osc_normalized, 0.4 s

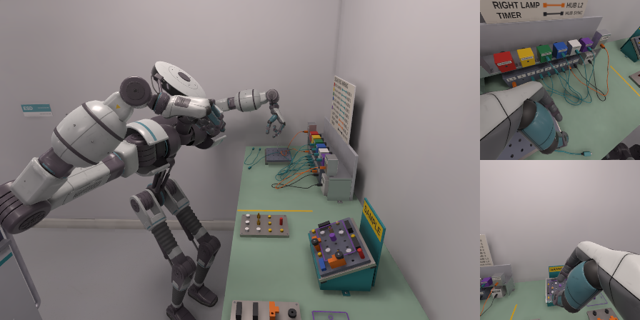R 495 -204 523, 11 62 -78, 96 15 25, 9, tips 21 37 153, 23 79 155, 9 54 92. L 201 669 211, -21 -63 -75, -84 -27 47, 12, tips 21 -35 153, 23 -81 155, 9 -54 93. Base. Camera 1070 -854 786, -55 74 -40, 81 58 -4

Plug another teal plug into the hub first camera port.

[0.000, 0.000, 0.000, 0.000, 0.000, 0.000, 0.84, 0.000, 0.000, 0.000, 0.000, 0.000, 0.000, 0.000, 0.000, 0.000, -0.175, 0.049, -0.032, 0.007, -0.016, -0.457, 0.79, 0.000, 0.000, 0.000, 0.000, 0.000, 0.000, 0.000, 0.000, 0.000, 0.000, 0.000, 0.000]
